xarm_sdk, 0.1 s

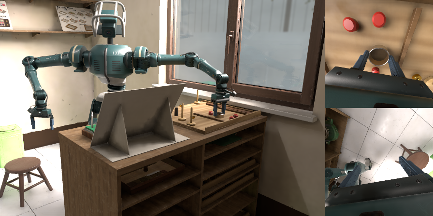R 281 -380 683, 0 0 -100, 0 -100 0, 110. L 231 717 814, 0 -1 -100, 64 -76 0, 56. Base. Camera 1850 527 1244, -96 -9 -25, -10 99 2
right.set_servo_cartesian([281.1, -380.4, 683.5, 180.0, 0.0, 0.0])
right.set_gripper_position(850)
left.set_servo_cartesian([231.2, 717.1, 813.6, 179.9, 0.4, 40.1])
left.set_gripper_position(433)
base.move(0.0, 0.0, 0.0)

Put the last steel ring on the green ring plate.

left.set_servo_cartesian([231.3, 716.4, 835.3, 179.9, 0.1, 40.1])
left.set_gripper_position(383)
base.move(0.2, -0.2, 0.0)
